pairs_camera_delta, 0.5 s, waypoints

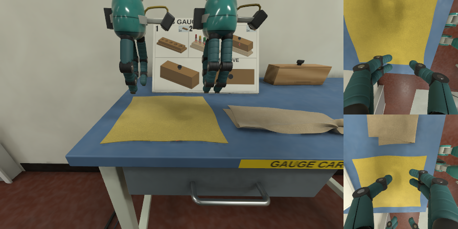R 85 -74 305, -1 88 48, 0 48 -88, 36, tips 0 -27 145, 12 26 147, -12 27 147. L -82 -74 306, -3 87 50, 0 50 -87, 36, tips 0 27 145, 12 -26 146, -12 -26 146. Base. Head 0 29. Camera 1043, 0 -88 -48

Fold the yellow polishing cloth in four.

R: position x=+1 y=+0 z=+1 rotation rx=+0.0 ry=+0.0 rz=+0.1 grip=+1 thumb thumb_x=+0 thumb_y=+0 thumb_z=+0 index index_x=+0 index_y=+0 index_z=+0 middle middle_x=+0 middle_y=+0 middle_z=+0 | L: position x=+1 y=+0 z=+1 rotation rx=+0.0 ry=+0.0 rz=+0.1 grip=+1 thumb thumb_x=+0 thumb_y=+0 thumb_z=+0 index index_x=+0 index_y=+0 index_z=+0 middle middle_x=+0 middle_y=+0 middle_z=+0 | base forward=-1 left=+14 turn_left=+0.2
